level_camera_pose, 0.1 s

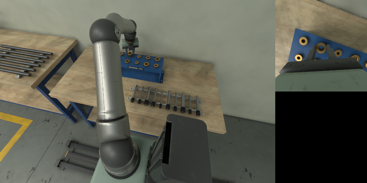R -56 567 785, -6 97 25, 98 1 19, 38. Base. Camera 727, 0 80 60, 100 0 0
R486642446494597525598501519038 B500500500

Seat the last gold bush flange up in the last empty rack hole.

R486645446494597525598501519000
